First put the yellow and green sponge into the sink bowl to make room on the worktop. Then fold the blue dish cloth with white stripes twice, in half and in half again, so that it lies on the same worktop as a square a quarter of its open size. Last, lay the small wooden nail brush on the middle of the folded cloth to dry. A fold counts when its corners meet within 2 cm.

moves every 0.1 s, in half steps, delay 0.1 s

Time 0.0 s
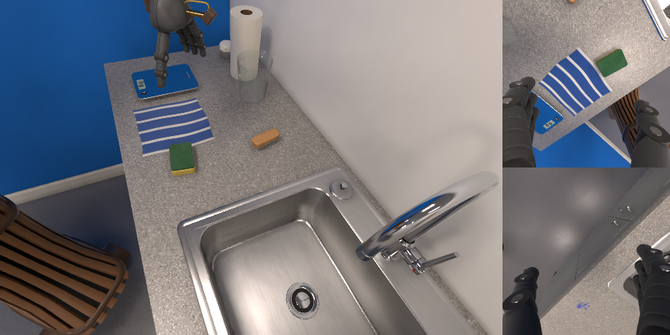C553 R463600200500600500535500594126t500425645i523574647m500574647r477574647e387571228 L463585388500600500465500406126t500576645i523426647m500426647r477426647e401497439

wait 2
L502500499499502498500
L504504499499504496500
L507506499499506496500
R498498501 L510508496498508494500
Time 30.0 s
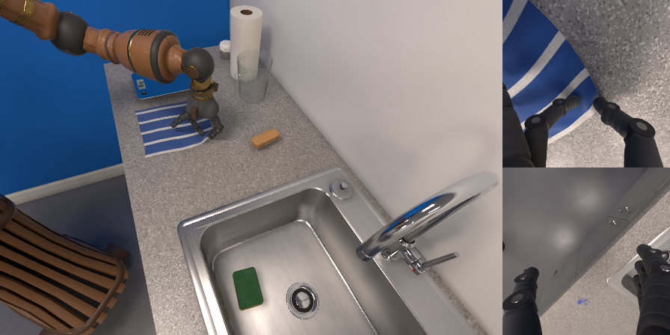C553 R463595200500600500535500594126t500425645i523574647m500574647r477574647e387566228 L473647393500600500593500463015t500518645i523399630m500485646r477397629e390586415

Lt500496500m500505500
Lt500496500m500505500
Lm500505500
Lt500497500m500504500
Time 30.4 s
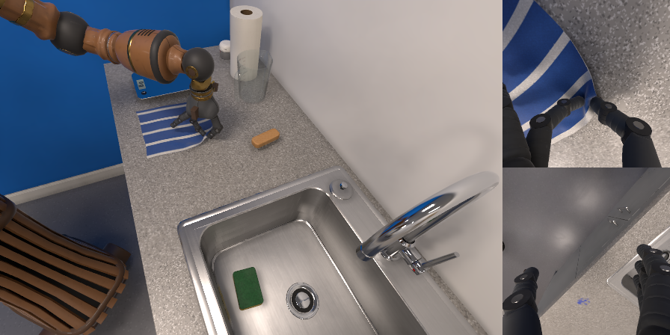C553 R463595200500600500535500594126t500425645i523574647m500574647r477574647e387566228 L473647392500600500593500463005t500514644i523399630m500491646r477397629e390586415

Lt500497501m500504501
L497506500t500497501m500504501
Lt500497501m500504501
Lt500501500m500506500
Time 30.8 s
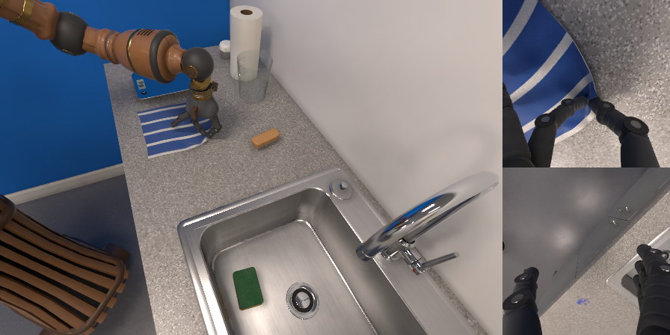C553 R462594200500600500535500594126t500425645i523574647m500574647r477574647e387566228 L472646393500600500593500463000t500512645i523399630m500494647r477397629e390586415

Lt500490496i500500499m500514493r500502501
L502506499t500478489i500502502m500531480r500506505
L502506499t500467480i500505504m500543464r500506505
Lt500467479i500506505m500544462r500506505
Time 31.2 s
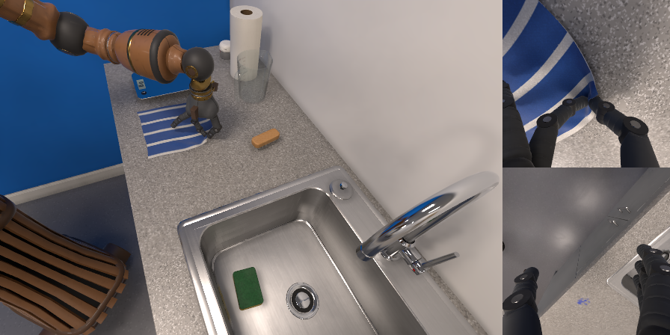C553 R463595200500600500535500594126t500425645i523574647m500574647r477574647e387566228 L473646392500600500593500463000t500512645i523401633m500496647r477401632e390586414

Li500507505r500506505
L497506503i500506505m500544463r500507505
Lt500468480i500505504r500507504
L498504501i500506504r500507504
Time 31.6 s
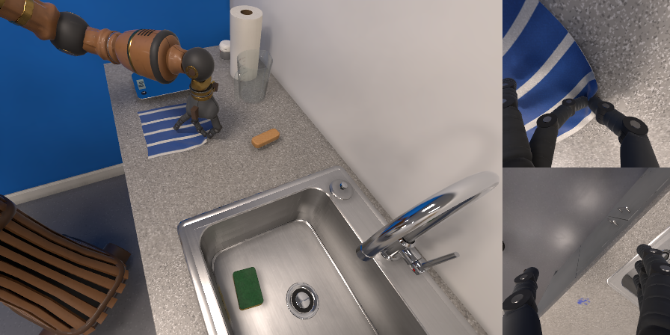C553 R463594200500600500535500594126t500425645i523574647m500574647r477574647e387566228 L473646392500600500593500463000t500512645i523408638m500496647r477408637e390586414

L505498488500506500500i500503502r500507504
L515488468500514500500i500501501r500507504
L526486451500520500500r500507504
L529490440500524500500r500507503
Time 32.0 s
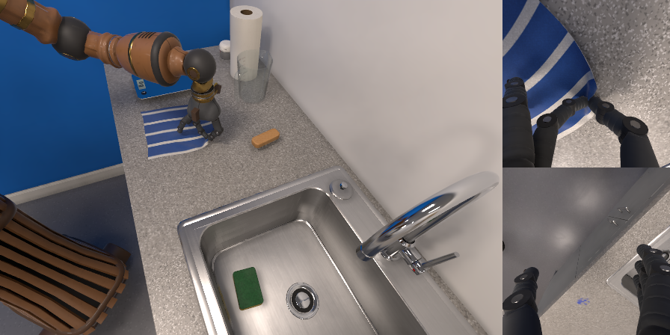C553 R463594200500600500535500594126t500425645i523574647m500574647r477574647e387566228 L475645388500600500590500456000t500512645i523413642m500496647r477416642e392588412

L531496435500526500500r500505503
L532498437500526500500
L527498446500522500500
L521498457500518500500
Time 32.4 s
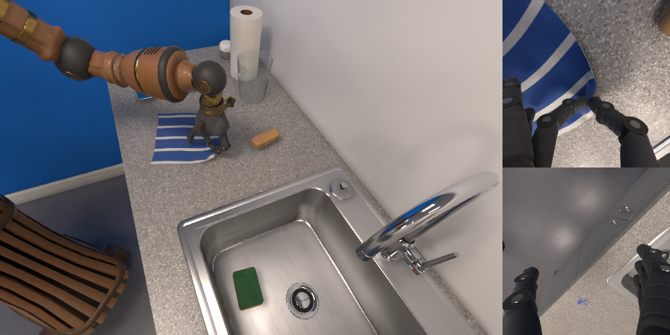C553 R463595200500600500535500594126t500425645i523574647m500574647r477574647e387566228 L482644374499600500580500440000t500512645i523411640m500496647r477421645e399592397

L512500474499512498500
L505500490
R498498501
hold
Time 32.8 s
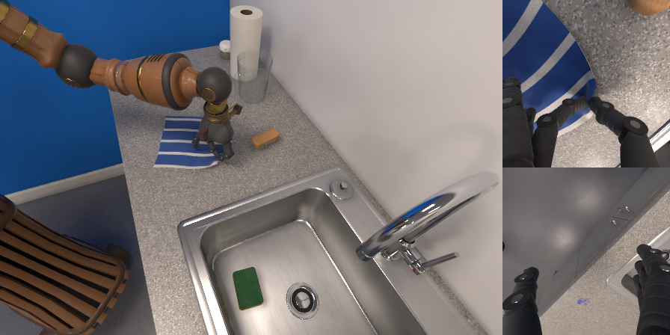C553 R463595200500600500535500594126t500425645i523574647m500574647r477574647e387566228 L485644369500600499575500434000t500512645i523411640m500496647r477422645e402593390

R498498501
L497498500
L500498500
R501500502
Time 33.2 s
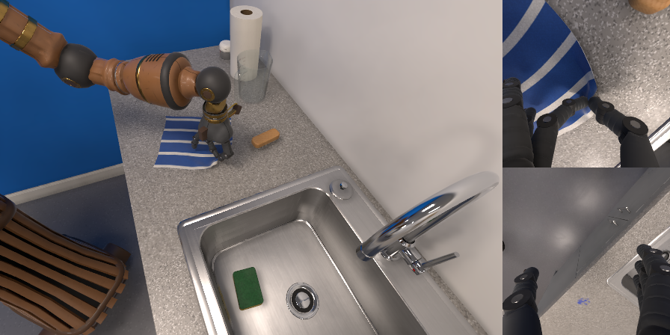C553 R463594200500600500535500594126t500425645i523574647m500574647r477574647e387565228 L484644369500600499575500434000t500512645i523411640m500496647r477422645e401593390

hold
L498500501
hold
L499500498
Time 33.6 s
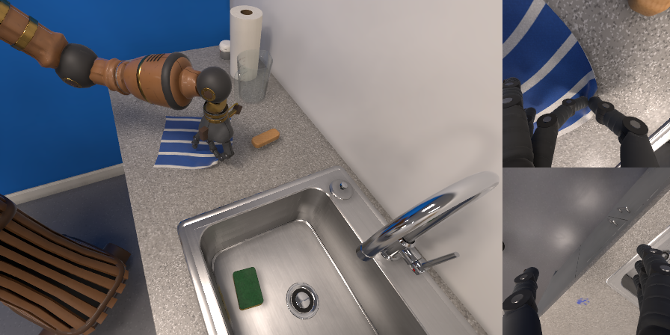C553 R463595200500600500535500594126t500425645i523574647m500574647r477574647e387565228 L484644369500600499575500434000t500512645i523411640m500496647r477422645e401593390

hold
hold
hold
hold
hold
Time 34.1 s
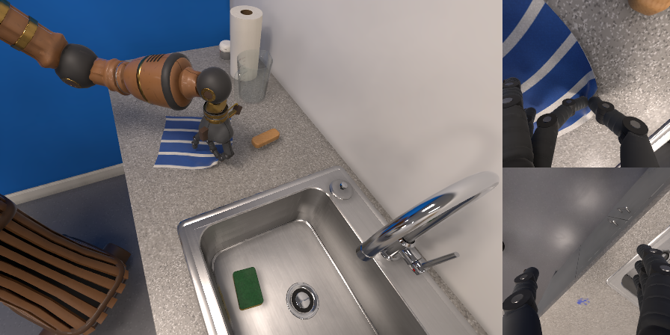C553 R463595200500600500535500594126t500425645i523574647m500574647r477574647e387566228 L485644369500600499575500434000t500512645i523411640m500496647r477422645e401593390

L489488515502502499500
L478476533
L468476542500496500500
L460482543500486500500
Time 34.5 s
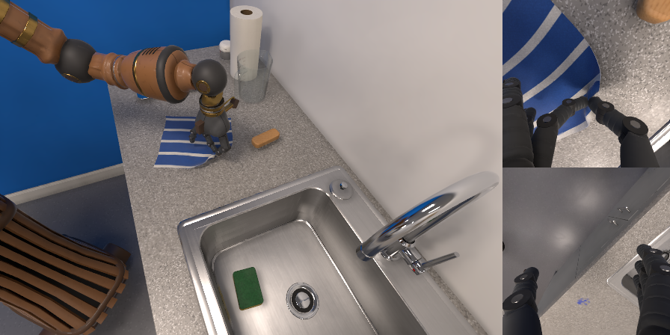C553 R463595200500600500535500594126t500425645i523574647m500574647r477574647e387566228 L481641374501600500575500434000t500512645i523411640m500496647r477422645e399592395

L456488541501478502500
L452494537500474503500
L450496534498472501500
L448498532500468500500
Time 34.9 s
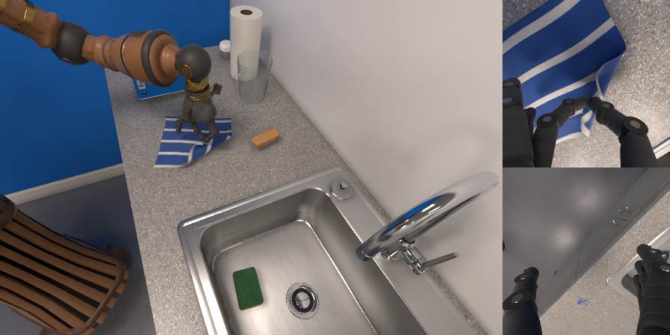C553 R463595200500600500535500594126t500425645i523574647m500574647r477574647e387566228 L471639382500600501586500448000t500512645i523411640m500496647r477422645e392589409

L444498528500456500500
L442500522498444501500
L441500515498436501500
L440500505500432500500
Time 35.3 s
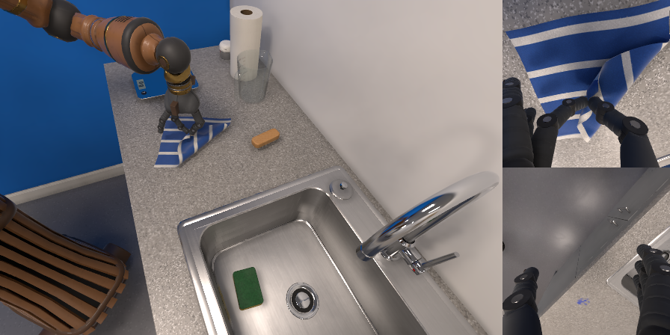C553 R463594200500600500535500594126t500425645i523574647m500574647r477574647e387566228 L459639388500600501599500483000t500512645i523411640m500496647r477422645e383582424

L444502491500430500500
L450502480500428500500
L462502466500426500500
L476504457498426501500
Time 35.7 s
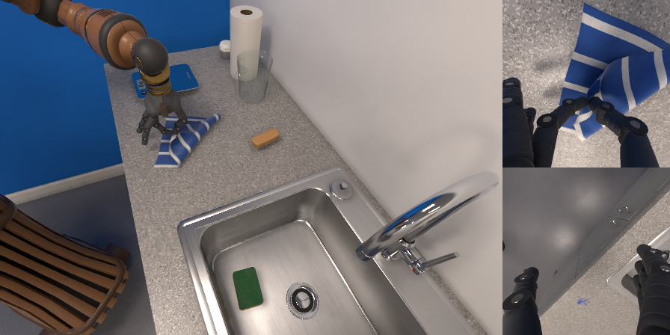C553 R463595200500600500535500594126t500425645i523574647m500574647r477574647e387566228 L447639385501600501593499537000t500512645i523411640m500496647r477422645e375577432

L487502458498438501500
L495500464500452500500
L498500480500472500500
L500500494
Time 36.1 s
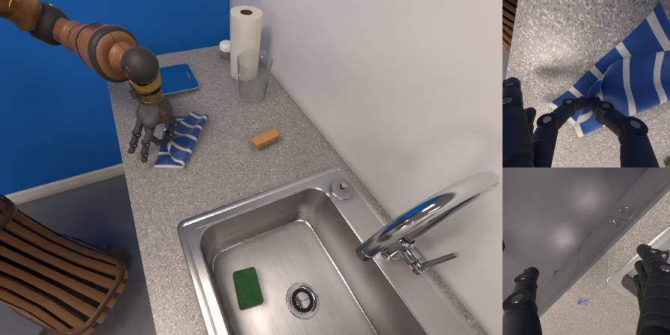C553 R463595200500600500535500594126t500425645i523574647m500574647r477574647e387566228 L444640377500600500569500572000t500512645i523411640m500496647r477422645e372585424

hold
hold
hold
hold
hold
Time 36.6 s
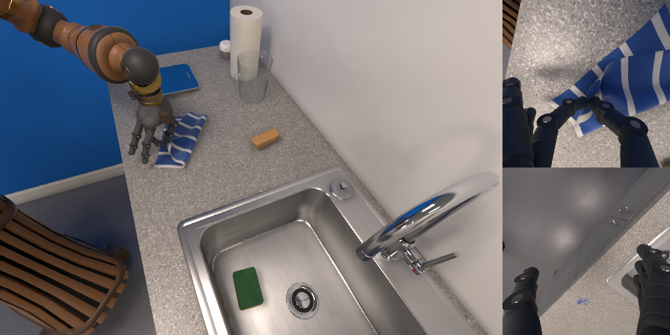C553 R463595200500600500535500594126t500425645i523574647m500574647r477574647e387566228 L445640377500600500568500573000t500512645i523411640m500496647r477422645e372586423

L500498500
hold
hold
L501500483
L501500467
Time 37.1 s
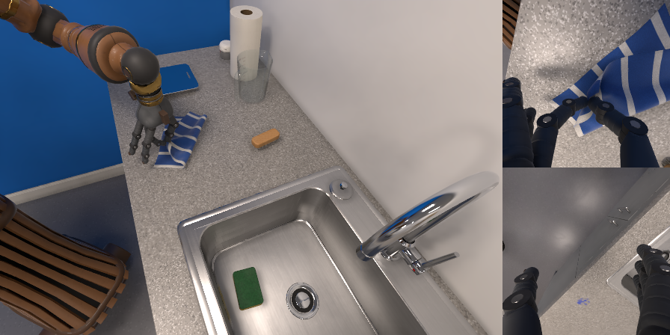C553 R463595200500600500535500594126t500425645i523574647m500574647r477574647e387566228 L445640377500600500568500573000t500512645i523411640m500496647r477422645e373586423

L501500462
L501500465
L498500480
L499500496
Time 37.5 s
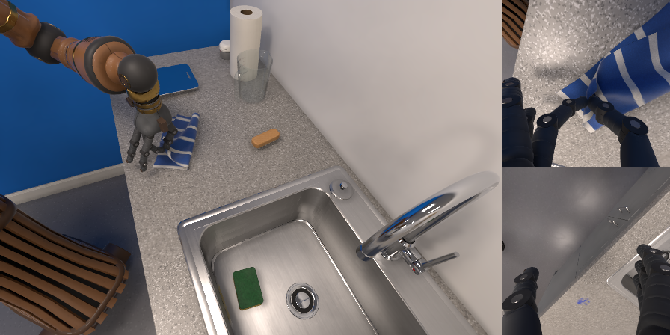C553 R463595200500600500535500594126t500425645i523574647m500574647r477574647e387566228 L445640369500600500568500573000t500512645i523411640m500496647r477422645e372594413

hold
R498498501 L498500501
hold
hold
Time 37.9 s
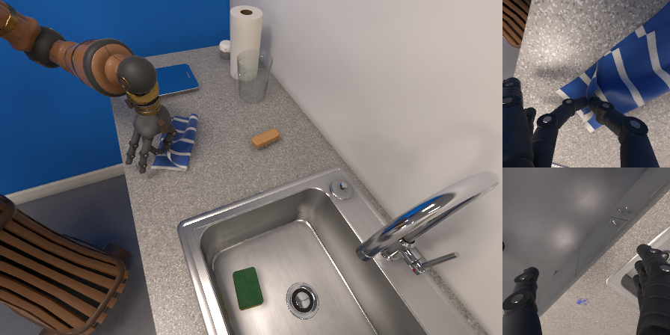C553 R463595200500600500535500594126t500425645i523574647m500574647r477574647e387566228 L445640369500600500568500573000t500512645i523411640m500496647r477422645e372594412

R500500497
hold
hold
R498498501
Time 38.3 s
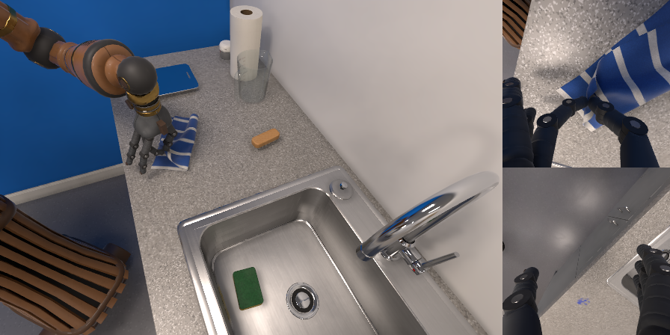C553 R463595200500600500535500594126t500425645i523574647m500574647r477574647e387565228 L445640368500600500568500573000t500512645i523411640m500496647r477422645e372595411

hold
L494498490
L490498477
L493498480
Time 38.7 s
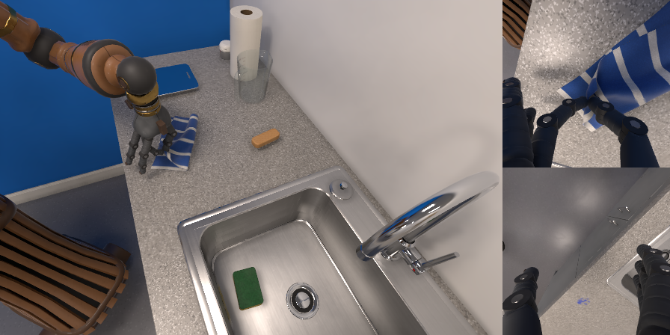C553 R463594200500600500535500594126t500425645i523574647m500574647r477574647e387565228 L445640367500600500568500573000t500512645i523411640m500496647r477422645e372595410

L496498490
hold
hold
hold
